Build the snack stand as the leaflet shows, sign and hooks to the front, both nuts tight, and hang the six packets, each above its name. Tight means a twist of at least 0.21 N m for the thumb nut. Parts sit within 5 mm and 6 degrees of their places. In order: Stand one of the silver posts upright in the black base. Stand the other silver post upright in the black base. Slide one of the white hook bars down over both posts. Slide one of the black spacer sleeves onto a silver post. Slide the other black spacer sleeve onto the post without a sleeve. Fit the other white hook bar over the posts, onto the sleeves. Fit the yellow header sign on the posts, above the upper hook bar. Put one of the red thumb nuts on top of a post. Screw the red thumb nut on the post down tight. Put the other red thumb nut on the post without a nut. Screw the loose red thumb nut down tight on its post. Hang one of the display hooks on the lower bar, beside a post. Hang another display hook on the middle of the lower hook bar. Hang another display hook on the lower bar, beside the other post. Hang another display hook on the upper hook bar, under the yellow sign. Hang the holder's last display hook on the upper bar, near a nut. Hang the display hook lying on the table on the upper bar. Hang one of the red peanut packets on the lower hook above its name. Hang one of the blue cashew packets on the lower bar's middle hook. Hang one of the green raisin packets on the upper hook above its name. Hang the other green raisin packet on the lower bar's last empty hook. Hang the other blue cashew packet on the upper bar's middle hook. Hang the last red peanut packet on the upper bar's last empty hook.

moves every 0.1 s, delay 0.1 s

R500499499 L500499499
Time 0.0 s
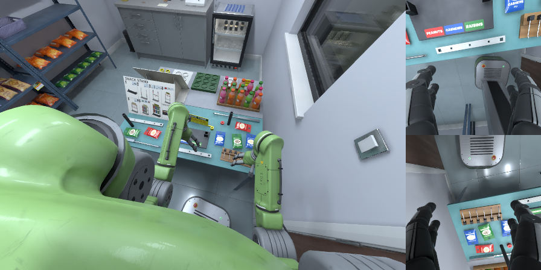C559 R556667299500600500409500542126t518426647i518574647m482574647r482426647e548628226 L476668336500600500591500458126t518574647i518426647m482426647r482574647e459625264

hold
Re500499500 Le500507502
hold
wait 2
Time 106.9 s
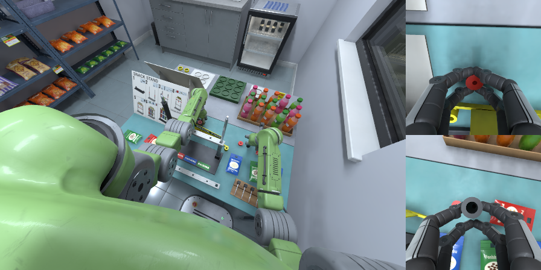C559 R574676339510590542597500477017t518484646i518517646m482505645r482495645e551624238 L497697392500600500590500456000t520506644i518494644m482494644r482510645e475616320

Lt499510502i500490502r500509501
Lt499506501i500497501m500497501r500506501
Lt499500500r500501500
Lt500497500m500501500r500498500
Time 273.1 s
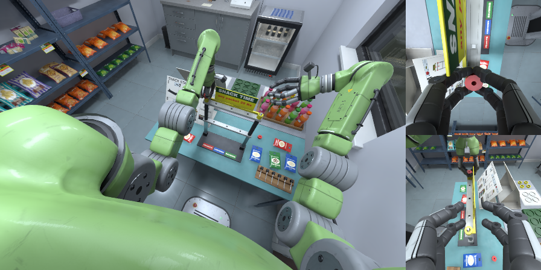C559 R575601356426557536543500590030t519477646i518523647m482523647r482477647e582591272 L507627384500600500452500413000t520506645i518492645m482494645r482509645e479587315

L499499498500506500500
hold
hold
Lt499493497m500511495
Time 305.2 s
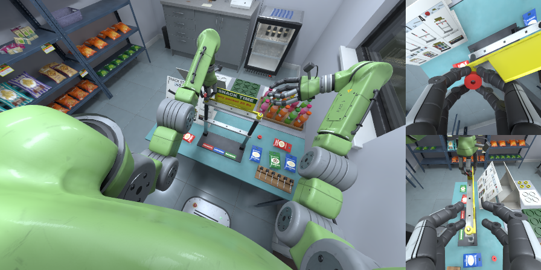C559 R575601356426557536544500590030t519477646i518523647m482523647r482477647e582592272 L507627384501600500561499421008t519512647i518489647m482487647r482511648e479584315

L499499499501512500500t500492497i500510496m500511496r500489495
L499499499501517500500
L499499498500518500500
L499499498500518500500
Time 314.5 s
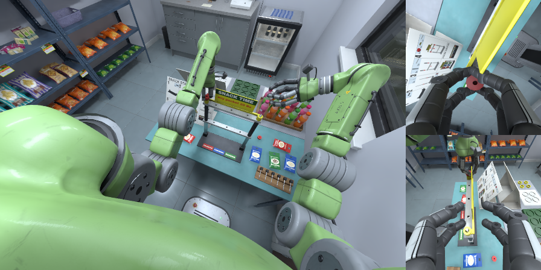C559 R575602356426557536544500590030t519477646i518523647m482523647r482477647e582593272 L506629383500600499501499400000t520500641i518494645m482498643r482510645e479587314

L500497497500504500500e502502504
Le502502504
L500497498500503500500
L500497498500504500500
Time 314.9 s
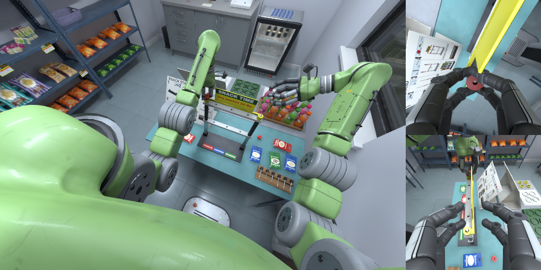C559 R575601356426557536544500590030t519477646i518523647m482523647r482477647e582592272 L506628383500600499498499400000t521500641i518494645m482499643r482510645e479587314

L500497498501504500500m500520487
L500497498501503500500
L500497497500503500500
L500497497500504500500
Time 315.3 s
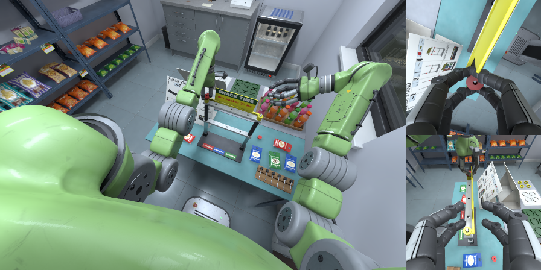C559 R575601356426557536544500590030t519477646i518523647m482523647r482477647e582592272 L506628384500600500495500400000t521500641i518494646m482499643r482511645e479587314

hold
L500498498500503500500
L500498498500504500500
L499498497500504500500
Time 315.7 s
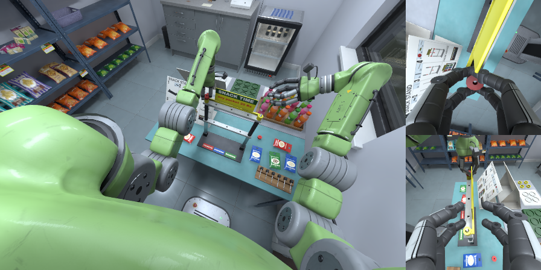C559 R575601356426557536544500590030t519477646i518523647m482523647r482477647e582592272 L507628384500600499491499400000t521500641i518494646m482499643r482511645e479587315

L499498497501504500500
hold
L500498498500503500500
L500498498500504500500e501495502
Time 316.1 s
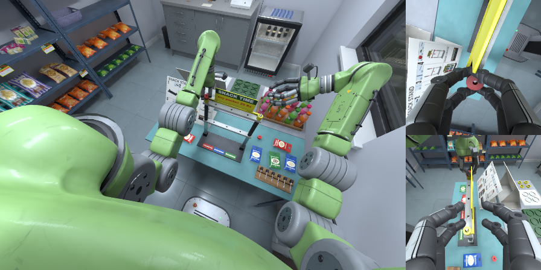C559 R575601356426557536544500590030t519477646i518523647m482523647r482477647e582592272 L506628384500600500488500401000t521499641i518493646m482499643r482511645e479588314

L500498498500504500500
L500497498500503500500
L500497498500503500500
L500497498501504500500
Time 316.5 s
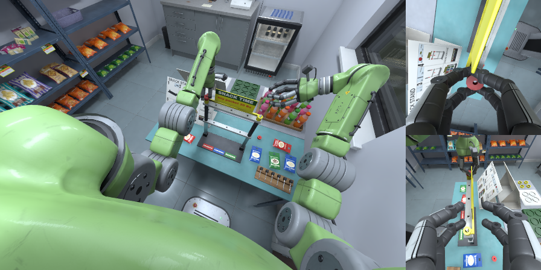C559 R575603356426557536544500590030t519477646i518523647m482523647r482477647e582593272 L507629384500600499485499401000t521499641i518493646m482499643r482511645e479587315

L499497497501504500500
L499497497500504499500
L499497497500504499500
L500497498500505500500
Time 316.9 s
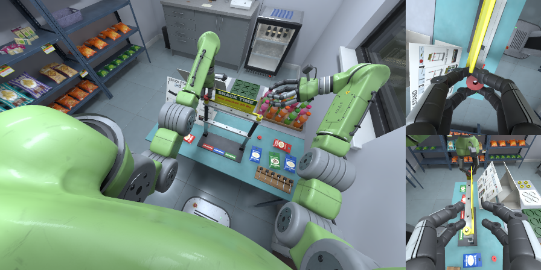C559 R575602356426557536544500590030t519477646i518523647m482523647r482477647e582593272 L506629384500600499481499402000t521499641i518493646m482500642r482511645e479588314

L500497498501507500500
L500497498501509500500
L500497498500509500500
L500497498500508500500
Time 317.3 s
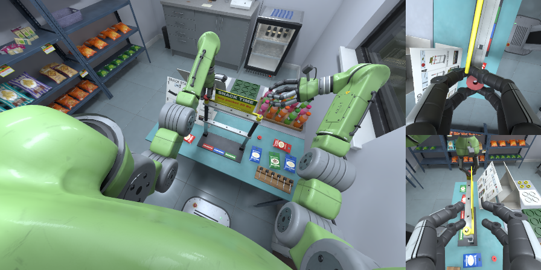C559 R575602356426557536544500590030t519477646i518523647m482523647r482477647e582593272 L507629384500600500472500404000t521499641i518493646m482500642r482511646e479588314

L499497498500508500500
L499499498500500500500
Lt497491495i500531481m500520487r500468482
hold
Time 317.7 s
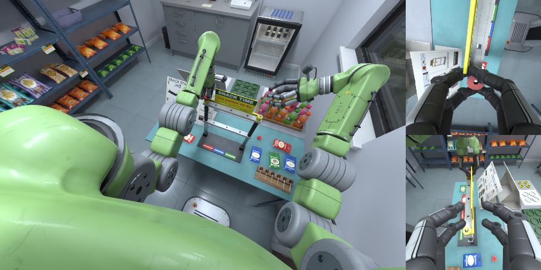C559 R575602356426557536544500590030t519477646i518523647m482523647r482477647e582593272 L506629384500600499469499405000t521499641i518493646m482501642r482511645e479588315

hold
L500499498
Lt498491495
Lt499496498i500524486m500514491r500475487
Lt499512503i500504496m500494500r500494496
Lt499526505i500483500m500475504r500513500
Lt498529506i500478501m500471504r500518501
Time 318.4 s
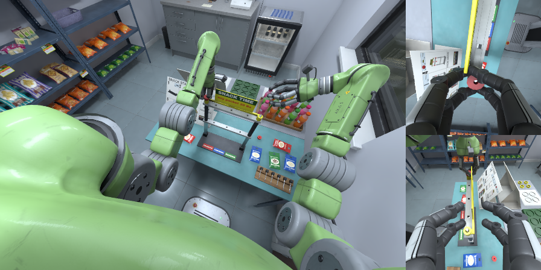C559 R575602356426557536544500590030t519477646i518523647m482523647r482477647e582593272 L507629384500600499469499405000t521499641i518493646m482500642r482511646e480588315

Lt498533506i500478502m500471504r500518501
Lt498529504i500489501m500487501r500511499
Lt498528503r500505499
Lt497524502
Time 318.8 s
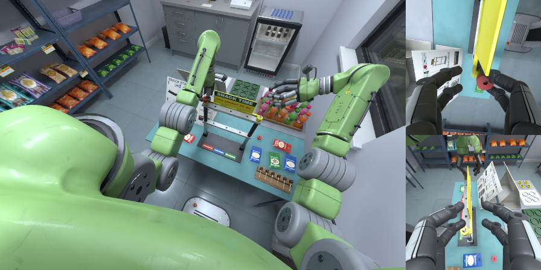C559 R575603356426557536544500590030t519477646i518523647m482523647r482477647e582593271 L507628384500600499469499405033t520521644i518471647m482471646r482534647e479587315

Lt498511501m500501500r500496500
Lt500492500r500495500
Lt501487500r500495500
Lt501489500
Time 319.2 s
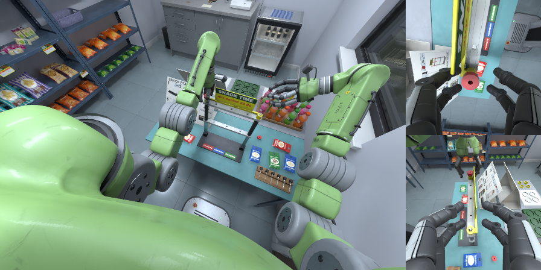C559 R575602356426557536544499590030t519477646i518523647m482523647r482477647e582593272 L507629384500600499469499405053t518540647i518471647m482471646r482533646e480588316

hold
hold
Lt500499500
hold
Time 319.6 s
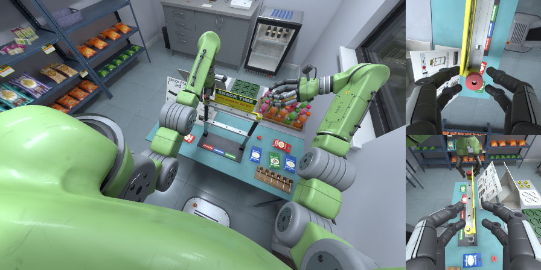C559 R575603356426557536544500590030t519477646i518523647m482523647r482477647e582593272 L507629384500600499469499405043t518530647i518471647m482471646r482530646e479588315

hold
L498498498
hold
L499499499
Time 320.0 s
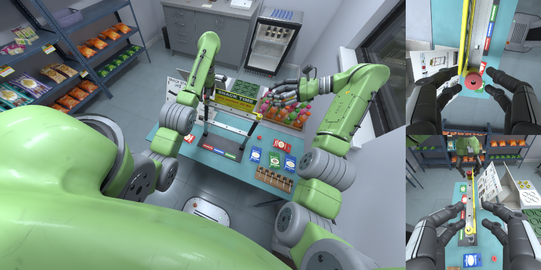C559 R575602356426557536544499590030t519477646i518523647m482523647r482477647e582593272 L506629384500600499469499405042t518529647i518471647m482471646r482530646e479588315

hold
hold
L498499498500496500500
L497499498500493500500
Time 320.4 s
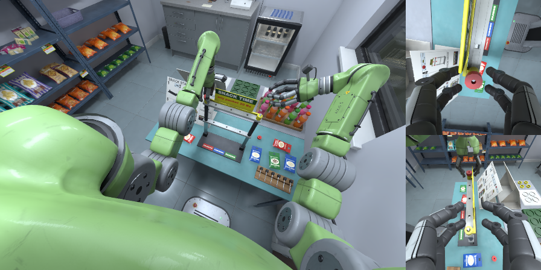C559 R575602356426557536544500590030t519477646i518523647m482523647r482477647e582593272 L506629384500600499469499405042t518529647i518471647m482471646r482530646e479588315

L495499497501489500500
L493499497501486500500
L493500498500485500500
L494501498500486499500
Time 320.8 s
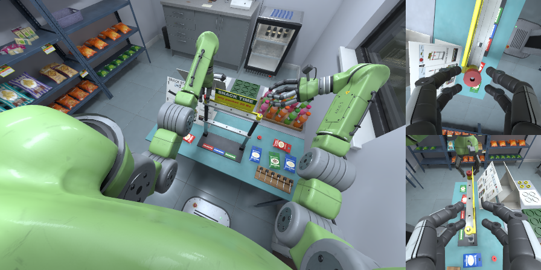C559 R575602356426557536544500590030t519477646i518523647m482523647r482477647e582593272 L505629384500600500484500401042t518529647i518471647m482471646r482530646e478587314

L494499498501487499500
L494499497501488500500
L496499498500491500500
L497499498500494500500
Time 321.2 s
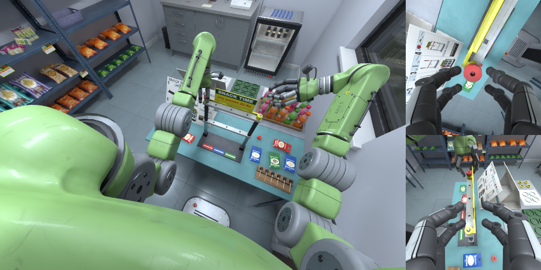C559 R575602356426557536544500590030t519477646i518523647m482523647r482477647e582593272 L502629383501600501503501400042t518529647i518471647m482471646r482530646e477587313

L498498499500497500500
hold
hold
hold
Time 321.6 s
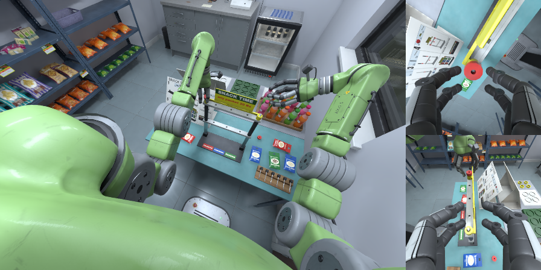C559 R575602356426557536544500590030t519477646i518523647m482523647r482477647e582593272 L502629383501600500509500400042t518529647i518471647m482471646r482530646e476586313

hold
L499500498
L500502498
L500502499
hold
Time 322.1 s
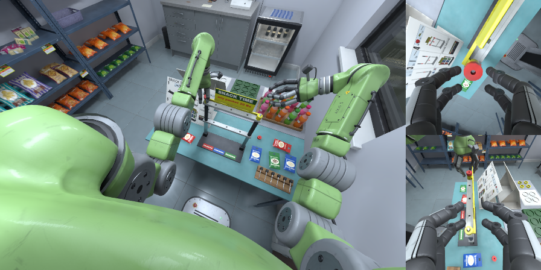C559 R575602356426557536544500590030t519477646i518523647m482523647r482477647e582593272 L502629383501600500509500400042t518529647i518471647m482471646r482530646e476587313

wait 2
Lt500496500i500503500m500503500r500497500
Lt500495500i500505500m500504500r500496500
Lt500495500i500505500m500504500r500496500
Lt500495500i500505500m500504500r500496500
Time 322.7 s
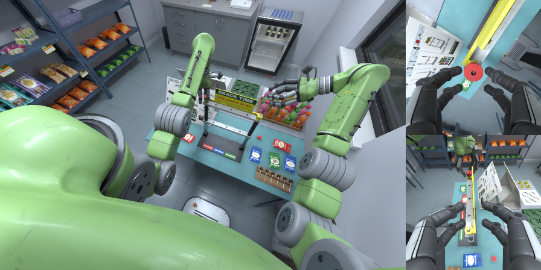C559 R575602356426557536544500590030t519477646i518523647m482523647r482477647e582593272 L502629383501600500509500400037t518526647i518473647m482473646r482528646e476587313

Lt500495500i500505500m500504500r500496500
Lt500495500i500505500m500504500r500496500
Lt500500499i500500499m500504501r500496501
Lt500501499i500500499m500504500r500496500
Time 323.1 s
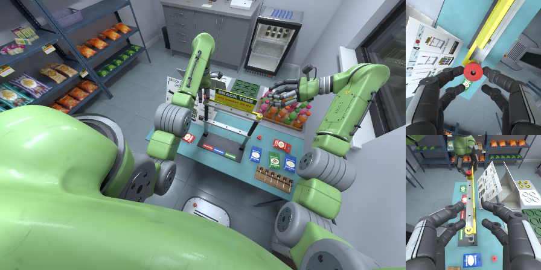C559 R575602356426557536544500590030t519477646i518523647m482523647r482477647e582593272 L502629383501600500509500400029t518522647i518477647m482478646r482523646e476587313

Lm500505500r500495500
Lm500506500r500495500
Lr500495500
Lm500505500r500495500
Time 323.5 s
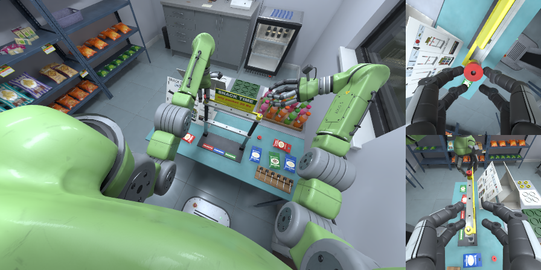C559 R575602356426557536544500590030t519477646i518523647m482523647r482477647e582593272 L502630383501600500509500400031t518523646i518476646m482483647r482518647e476587313

Lm500505500r500495500
Lm500505500r500495500
Lm500505500r500495500
Lm500506500r500495500
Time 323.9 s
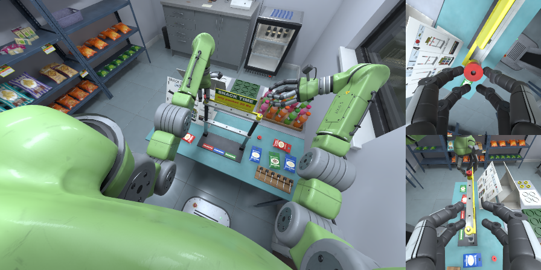C559 R575602356426557536544500590030t519477646i518523647m482523647r482477647e582593272 L502629383501600500509500400031t518523646i518476646m482489647r482512647e476587313

Lm500506500r500495500
Lt500501500r500495500
Lt500493498i500511497m500510495r500490495
Lt500480493i500528489m500526483r500474484
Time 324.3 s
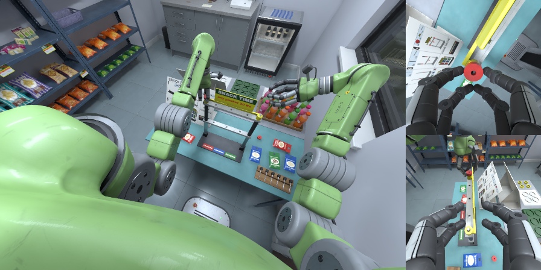C559 R575602356426557536544500590030t519477646i518523647m482523647r482477647e582593272 L502629383501600500509500400031t518523646i518476646m482494648r482507647e476587313

Lt500470486i500541478m500538470r500462471
Lt500470485i500541476m500539469r500461470
Lt500470485i500542476
Lt500477490i500534483m500532478r500468479
Lt500483494i500527489m500525485r500475486
Lt500485494i500525490m500523487r500477487
Lt500487496i500521493m500519490r500481490
L500499499500502500500
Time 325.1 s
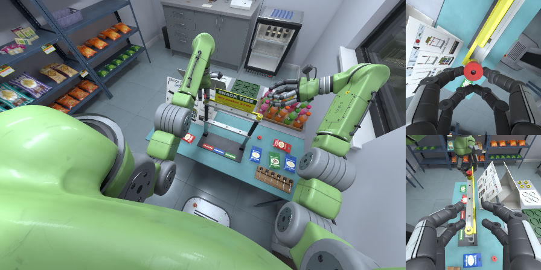C559 R576602356426557536544500590030t519477646i518523647m482523647r482477647e582593272 L502630383501600500509500400025t518520646i518479646m482496646r482506646e477587313

L500499500500504500500
L500499500500505500500i500521492
L501499499500505500500
L500500498500505500500t500485494i500523491m500522488r500479489
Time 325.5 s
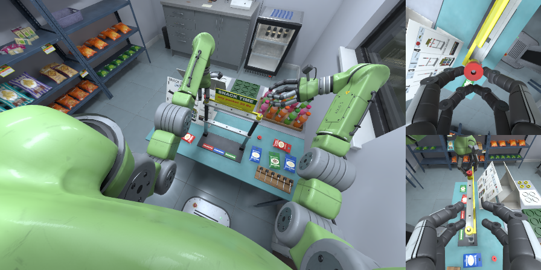C559 R576602356426557536544500590030t519477646i518523647m482523647r482477647e582593272 L502629384501600500504500400026t518521646i518479646m482496646r482506646e477587313

L500500498500505500500t500481492i500527488m500526484r500475485
L500499498500505500500t500478490i500531485m500529480r500471481
L500499498500505500500t500476489i500535482m500533477r500467478
L500500499500505500500t500473487i500539479m500536474r500464475
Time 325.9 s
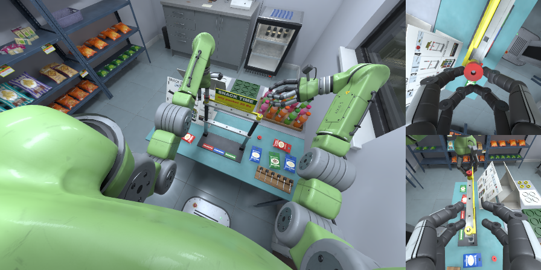C559 R576602356426557536544500590030t519477646i518523647m482523647r482477647e582593272 L502629384500600500497500400025t519520646i518479646m482496646r482506646e477587313

L500499500500505500500t500471485i500542476m500539470r500461471
Re501498502 L500499500500505500500e501505504
L500499499501504500500
L500499500501505500500
